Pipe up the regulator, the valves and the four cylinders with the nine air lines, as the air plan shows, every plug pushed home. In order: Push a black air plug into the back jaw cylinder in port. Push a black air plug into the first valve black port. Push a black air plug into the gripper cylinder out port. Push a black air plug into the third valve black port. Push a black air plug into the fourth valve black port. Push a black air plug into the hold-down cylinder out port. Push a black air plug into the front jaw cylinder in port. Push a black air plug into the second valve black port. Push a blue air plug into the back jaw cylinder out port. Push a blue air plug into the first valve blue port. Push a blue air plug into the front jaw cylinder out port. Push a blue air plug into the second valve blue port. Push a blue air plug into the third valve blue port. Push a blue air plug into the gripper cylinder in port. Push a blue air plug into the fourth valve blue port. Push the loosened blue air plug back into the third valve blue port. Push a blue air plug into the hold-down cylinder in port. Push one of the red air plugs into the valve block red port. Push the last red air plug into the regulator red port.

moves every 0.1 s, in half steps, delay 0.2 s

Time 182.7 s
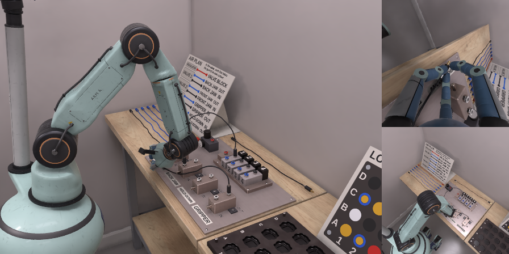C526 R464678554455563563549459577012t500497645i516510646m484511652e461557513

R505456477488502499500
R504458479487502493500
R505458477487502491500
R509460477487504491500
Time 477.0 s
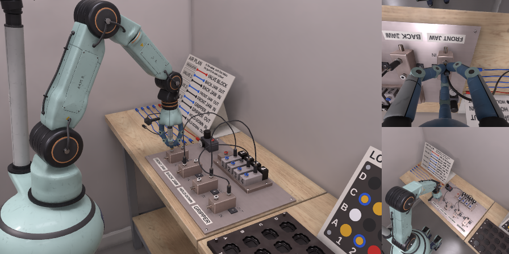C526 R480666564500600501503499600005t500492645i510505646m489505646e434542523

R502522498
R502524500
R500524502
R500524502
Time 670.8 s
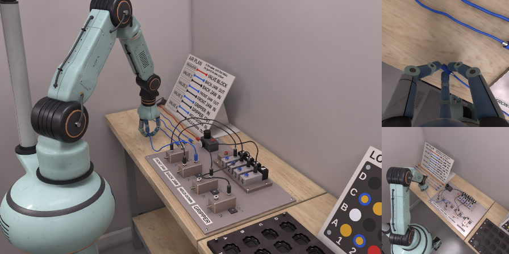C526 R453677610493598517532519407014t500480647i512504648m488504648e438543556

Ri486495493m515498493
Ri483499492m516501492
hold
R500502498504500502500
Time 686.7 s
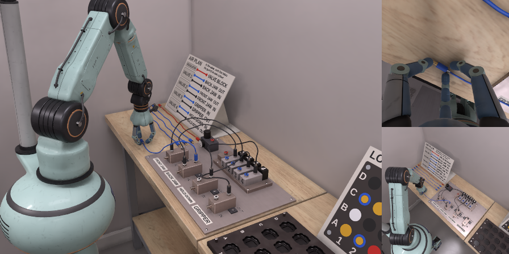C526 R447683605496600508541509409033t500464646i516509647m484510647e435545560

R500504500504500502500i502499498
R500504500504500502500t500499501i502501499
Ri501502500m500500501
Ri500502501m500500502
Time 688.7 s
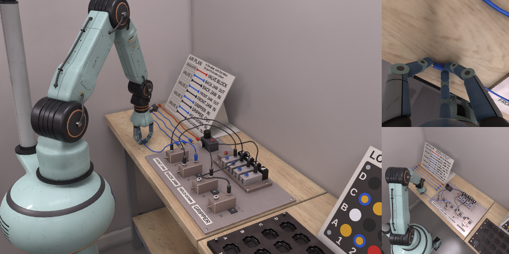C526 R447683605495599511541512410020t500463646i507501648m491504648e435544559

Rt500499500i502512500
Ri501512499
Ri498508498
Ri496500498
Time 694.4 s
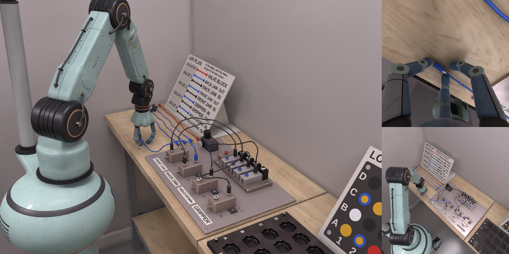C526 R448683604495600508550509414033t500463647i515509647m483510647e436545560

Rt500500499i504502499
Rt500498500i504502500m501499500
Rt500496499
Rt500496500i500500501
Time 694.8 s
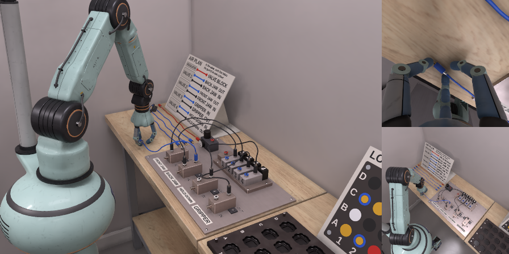C526 R448683604495600508550509414035t500464646i519511646m484510646e436545560

Rt500498500i497499501m500499501
Rt500501501i495498501
Ri494497501
Ri494496500
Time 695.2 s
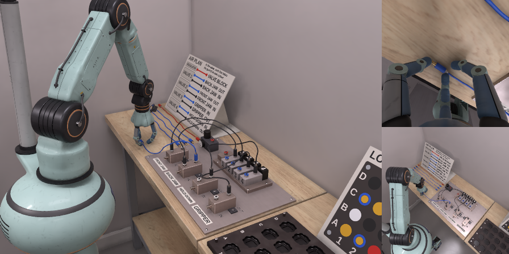C526 R448683604495600508550509414035t500461647i516510647m484509647e436545560

Rt500501500m500501499
Rt500502500i500499500
Ri505502499
Rt500502499i507504499
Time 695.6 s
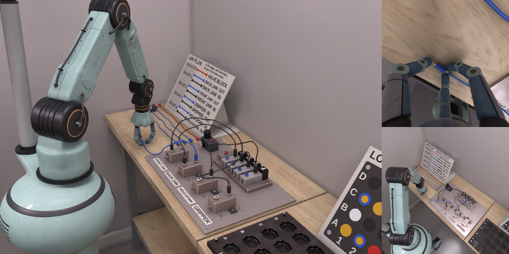C526 R448683604495600508550509414030t500462647i512507647m484509646e436545560

hold
Ri505503500m499500501
Rt500499499i501501500
Ri499500501m499499502
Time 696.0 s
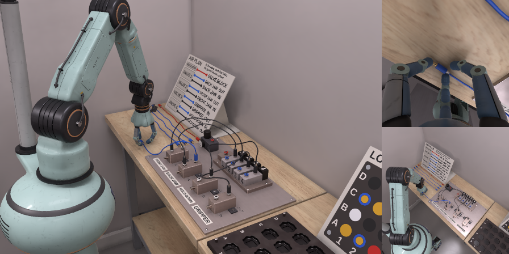C526 R448683604495600508550509414034t500464646i518510646m484510646e436545560

Rt500498501i498499501m498499502
Rt500499501i493496501m499500501
R500502500m507496501
Ri493496500
Ri493496500
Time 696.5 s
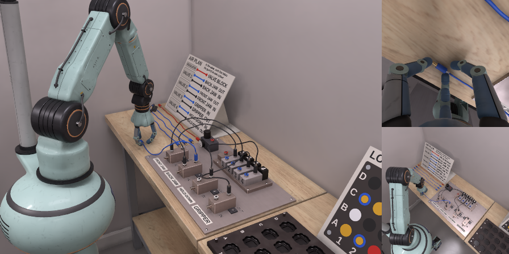C526 R448683604495600508550509414032t500462646i514508647m484509647e436545560

Ri492496499
Ri495497499
Rt500501500i493496497
Rt500502500i492496496
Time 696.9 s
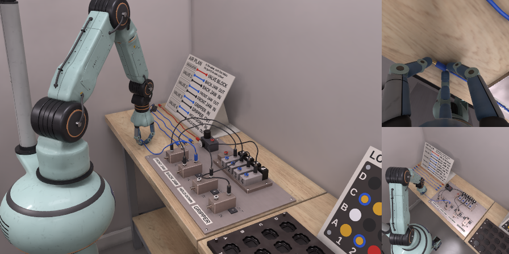C526 R448683604495600508550509414024t500462646i509505648m489506648e436545560

Rt500503500i491495495
Rt500504500i490495494m502499499
hold
Ri491495494
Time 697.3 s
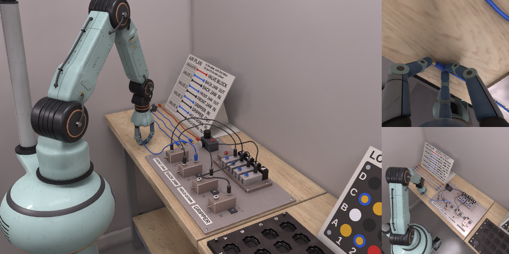C526 R448683604495600508550509414022t500463647i507504647m489506648e436545560

hold
Rt500498500i507504500m498501500
Rt500497499i507504500m497502500
Ri506505500m495504501
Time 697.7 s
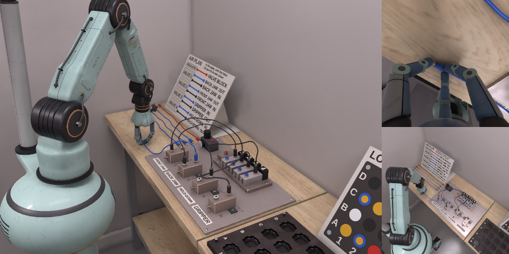C526 R448683604495600508550509414019t500465647i504503644m488505648e436545560

Rt500499500i508505500m494504501
Ri505503501m493504502
Ri503502502m493504504
Rt500501500m495502503
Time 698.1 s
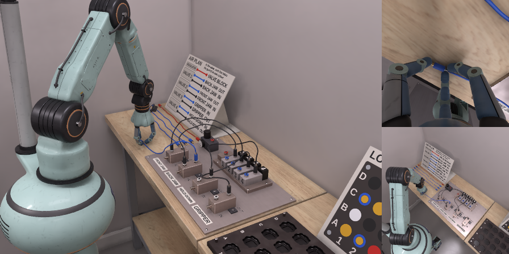C526 R448683604495600508550509414029t500461646i513508645m487507647e436545560

Rm498500502
Ri499499500m499500502
Rm500499502
Rm500499502
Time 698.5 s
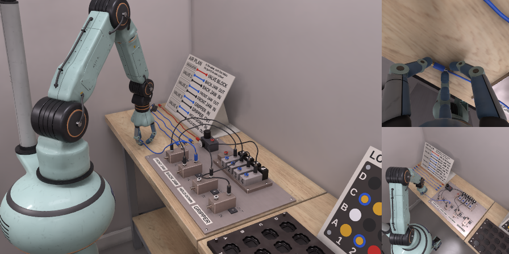C526 R448683604495600508550509414031t500462646i515509647m487507648e436545560

Rm499500502
Rm497500501
R500504502m496501501
R502500502m494502500
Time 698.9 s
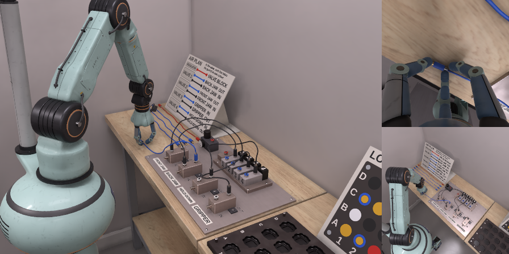C526 R448683604495600508550509414029t500462646i514509647m488506649e436545560

R502494500m494503500
R502490496m494503499
R502490496m500501499
Ri501500500m502500499
Rm503500499
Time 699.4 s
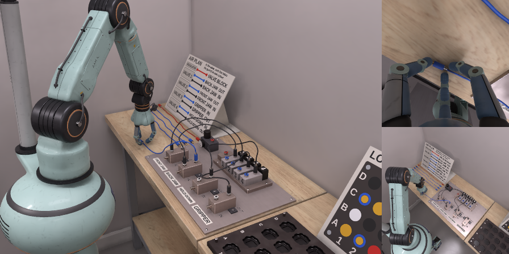C526 R448681603495600508550509414033t500462646i514509647m482508648e435543558

R500500500
hold
hold
R496502498500498500500
R494504499500496498500
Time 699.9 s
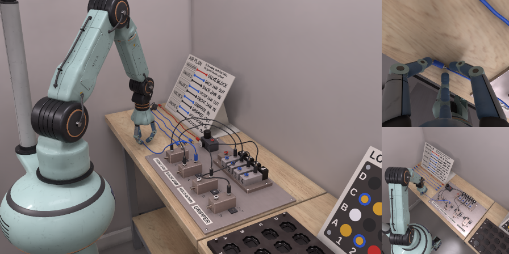C526 R448681603495600508550509414032t500462646i515509647m485508647e435543558

hold
R498502500500498500500
R500504500
R500508498
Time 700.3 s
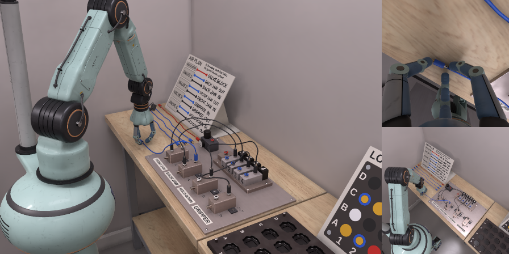C526 R447682603496600508552509415032t500462646i515509647m485508647e435543559

R500508498
R498508500
hold
Rm500500499
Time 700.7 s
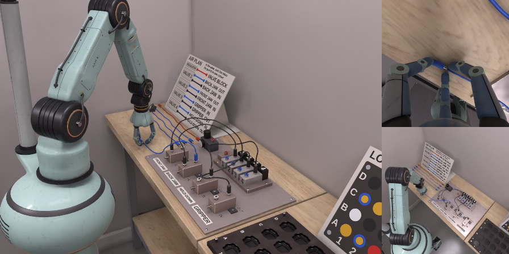C526 R447683603495600508552509415032t500462646i515509647m485508647e435544559

Rt500501500m500501499
Rt500502501
Ri493496500m507496500
Rt500502500
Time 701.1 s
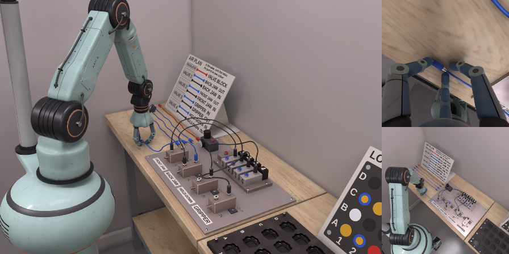C526 R447683603495600508552509415032t500462647i515509647m485509646e435544560

Ri493496500
Rt500502499i495497500m504498500
Rt500501499i498498500m502499500
Rt500500499i497498499m502499500
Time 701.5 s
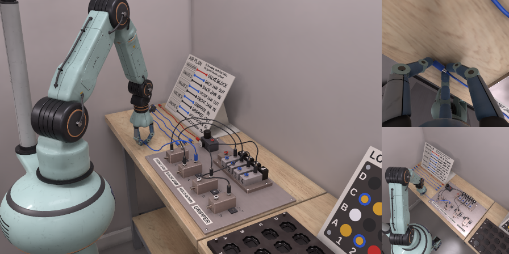C526 R447683603495600508552509415021t500464647i508505647m491505647e435544560

Rt500499498i497498498m504498499
Rt500498499i496497498m505497499
Ri495497497m506497498
Rt500500501m506497497
Rt500502502i497500498m504499497
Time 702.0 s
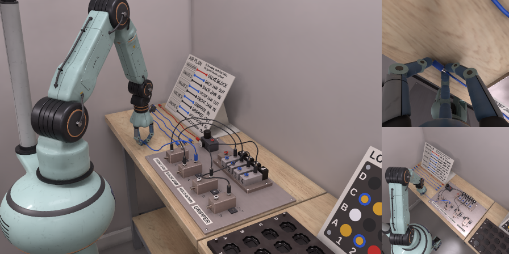C526 R447683603495600508552509415019t500462645i507503647m493503647e435544560

Rt500504502i500501500m500501499
Rt500505502i501502501m498501500
Rt500506501m498501501
Rt500504500i501501501
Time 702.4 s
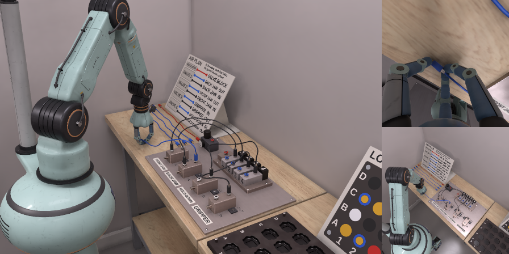C526 R447683603495600508552509415017t500463648i506503646m494504646e435544560

Rt500503498
Rt500500496m499499500
R502502498500500500500t500496496
R500500500502500502500t500495496m500498499
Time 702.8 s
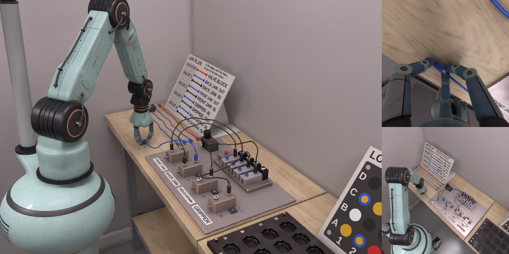C526 R447683603495600508552509415018t500465647i507504647m493505647e435544559

R500496500506500503500
R500494500511500507500t500499502m501500500
R500494500513500509500t500501503
R500494500513500509500t500502503
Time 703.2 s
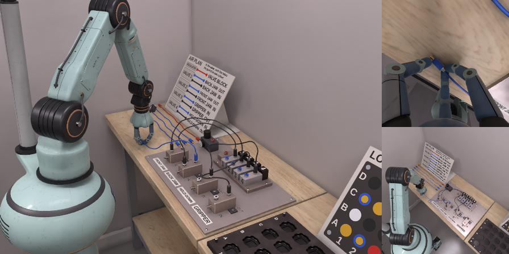C526 R447683603493599512551514415021t500460643i507504647m493503646e436544558

R500494500513500509500m500501500
R500496500513500509500
R502494500515500508500
R500494500515498508500
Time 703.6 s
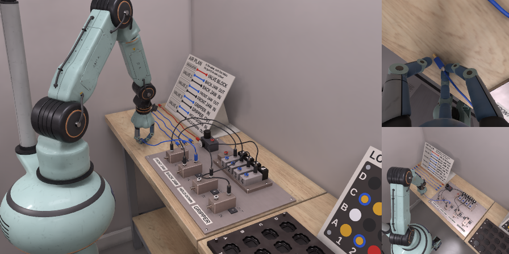C526 R447682603487597521550524417020t500462646i507504647m493504647e439543556

R500494500515498508500
R498496500513500509500
R500496500513500509500
R500496502515500510500
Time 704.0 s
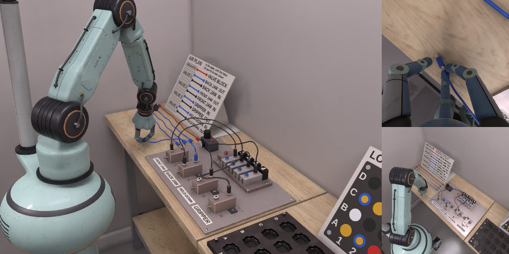C526 R446680603480593532549537421020t500462646i507504647m493504647e442542553

R500496502515500508500
R500496502513500509500
R498496502513500509500
R500498502513500507500
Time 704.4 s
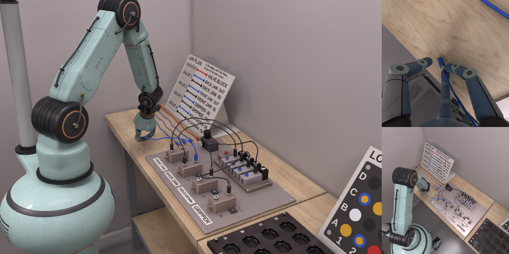C526 R446679604475588540546547425020t500462646i507504647m493504647e445543552

R502498500511500505500
hold
R500500500
hold
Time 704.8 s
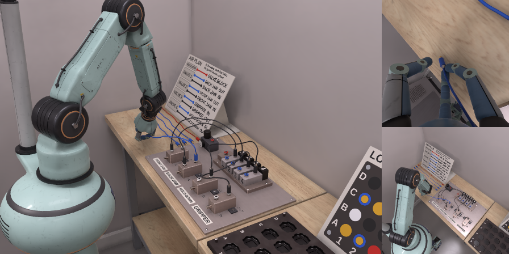C526 R446679604472583547544555429020t500462646i507504647m493504647e448544551

hold
hold
Rt500513501i503502500m497502500
Rt500508504
Rt500509503
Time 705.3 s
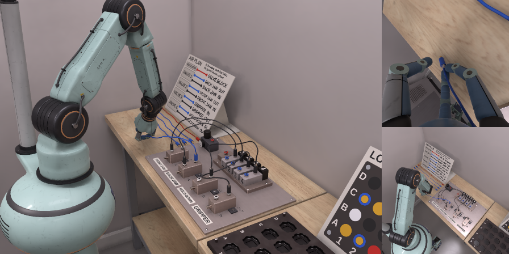C526 R446679604471583547544555429019t500464647i507504647m492504647e448544551

Rt500512500
Rt500516498
Rt500514497
hold
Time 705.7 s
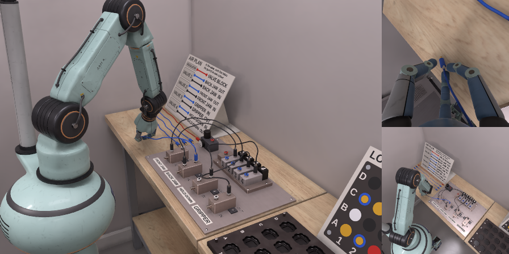C526 R446679604471583547544555429013t500480648i510506647m490506647e448544551

hold
hold
R500500502502500502500
R498500502504500504500
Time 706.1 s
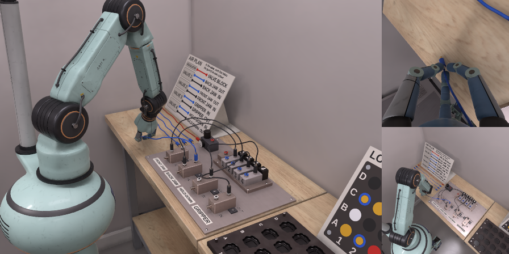C526 R446679604471583547544555429008t500488646i510506647m490506647e448544551

R498500502507502505500
R498500502507504505500
R498500502509504505500
R498500502509504505500
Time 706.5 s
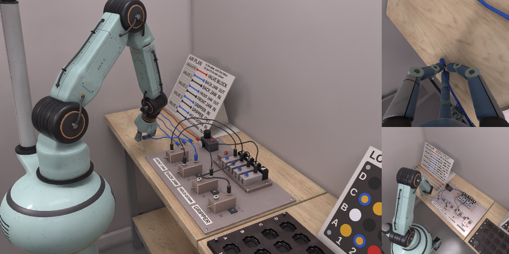C526 R446678605469581550542559431008t500488646i510506647m490506647e449546551

R496502502509504505500
R496502502507504505500
R498500502506502503500
R500498502504502502500
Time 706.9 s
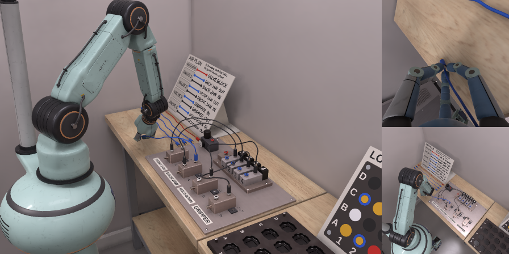C526 R445679606468576556537564433008t500488646i510506647m490506647e451547552

hold
hold
hold
hold
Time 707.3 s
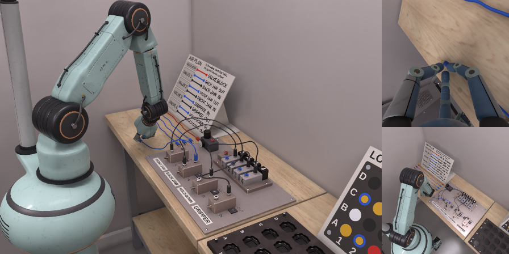C526 R445678606468575558535566434008t500488646i510506647m490506647e452548552

hold
Rt500490499i505503500m495502500
hold
Rt500489500m496502500
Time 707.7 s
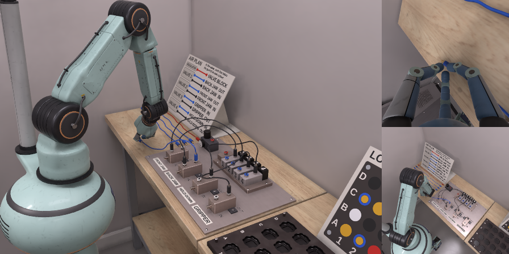C526 R445678606468575558536566434009t500486646i510506647m489506647e452548552

Rt500485501
Rt500484501i501500500
hold
hold
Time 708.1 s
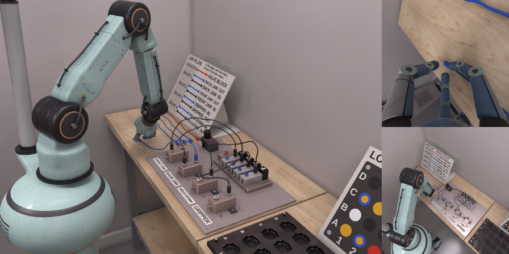C526 R445678606468575558536566434025t500472647i515509647m485508647e452548552

hold
hold
R500500500496498498500
R500500500491496493500
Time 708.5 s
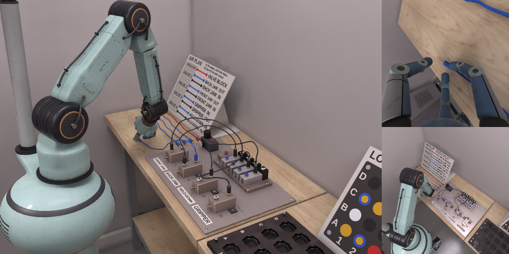C526 R445678606468575558536566434032t500462647i515508647m485508647e452548552

R500500502485496490500
R500500502481494488500
R500500502478494486500
R502498502478494484500
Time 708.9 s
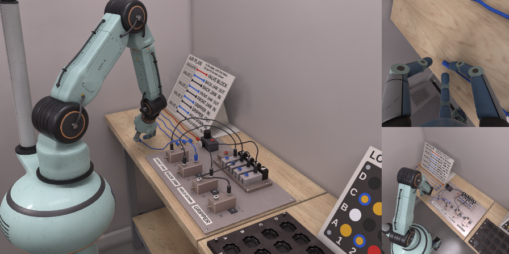C526 R445679606471582549542557429032t500462647i515508647m485508647e448545552

R500498502478494486500
R498500502478494486500
R498502502478494484500
R498502502478494484500
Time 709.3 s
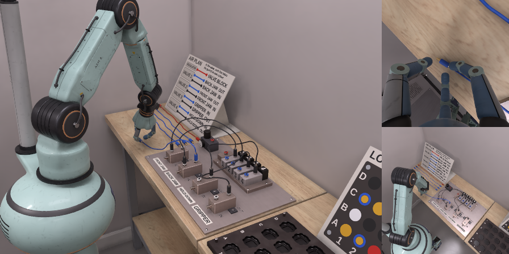C526 R446679606479592534551540424032t500462647i515508647m485508647e442542553

R500502502478494486500
R500502502478494486500
R500504502476494485500
R498504502478494486500
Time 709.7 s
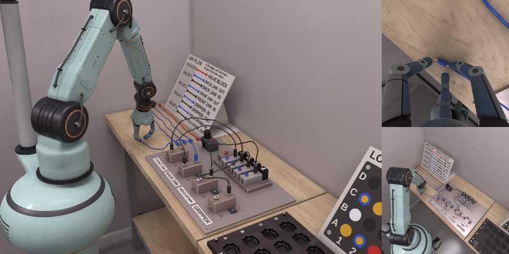C526 R446679606487597518558522421032t500462647i515508647m485508647e437542556

R500508502487498491500
R502510500496500496500
hold
hold
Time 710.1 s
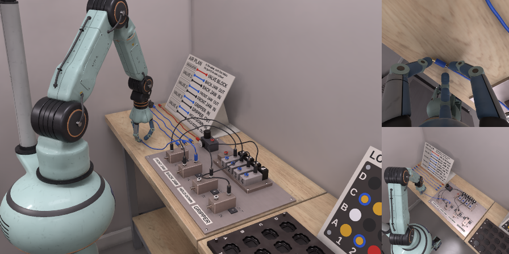C526 R446681606494599508561510421032t500462647i515508647m485508647e434544559

hold
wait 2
R498502498498502498500
R496506496
hold
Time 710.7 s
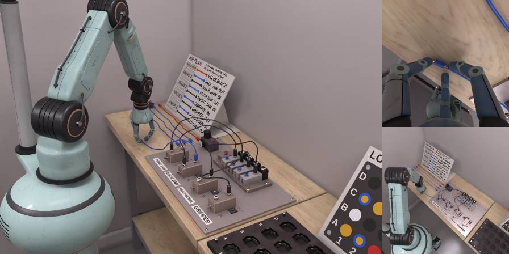C526 R446681606494600508560510421032t500462647i515508647m485508647e434544560

hold
R502502500
R502506500
R500508500
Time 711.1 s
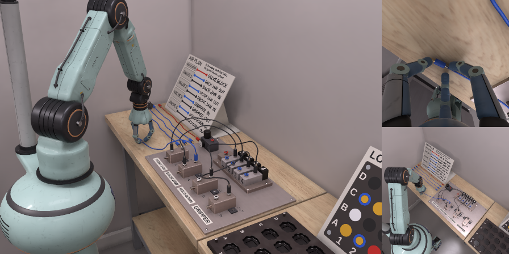C526 R446682606495600507560509421032t500462647i515508647m485508647e434544560

R500506502
R500504500
Rt500501500
hold
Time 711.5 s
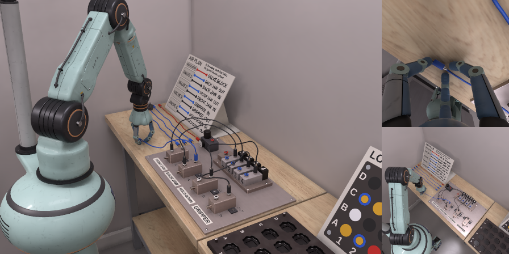C526 R446683606495600507560509421032t500462647i515508647m485508647e434545561

Rt500502499
Rt500502499i494497500m506497500
Rt500502499i493496500m507496500
Ri493496500m507496500
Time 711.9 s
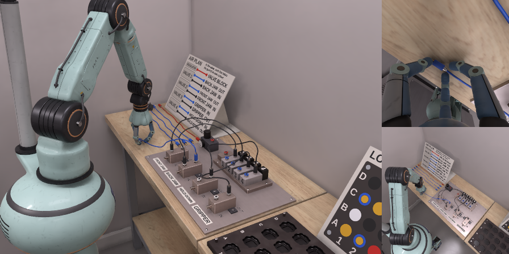C526 R446683606495600507560509421030t500463646i514508647m486508647e434545561

Rt500500501i495497499m507496499
Rt500499501i495497499
Rt500498501i493497498m507497498
Rt500497501i491497497m508497497
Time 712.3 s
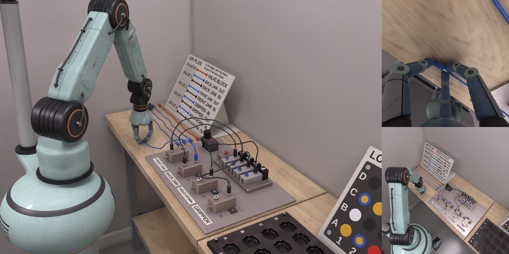C526 R446683606495600507560509421022t500463647i510505648m491504648e434545561

Ri489497495m509497495
Rt500498500i487497494m510498494
Rt500500499i487499493m509500495
hold
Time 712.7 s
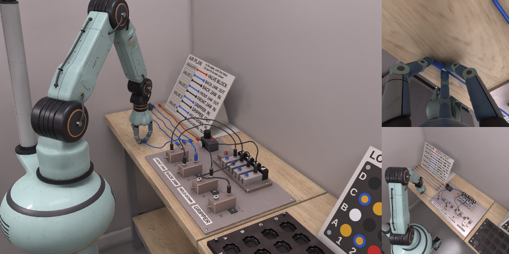C526 R446683606495600507560509421021t500461647i508503647m492503647e434545561

hold
Rt500501500i499501499m503502499
Rt500502500i499502499m505502499
R500500500502500502500t500503501i498502499m507503499
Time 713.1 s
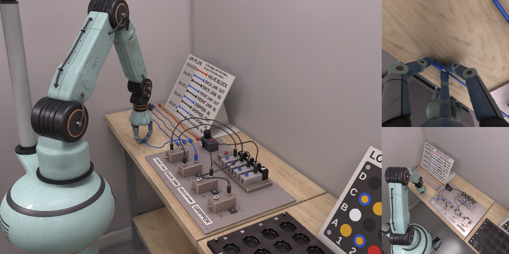C526 R446683606495600507560509421022t500462646i509504647m491504647e434545561

R500498500507500505500t500503501i495502498m508502498
R502494500511502509500i493500498m509501498
R502494500515502510500t500499500i490498496m509499496
R500492500517500512500
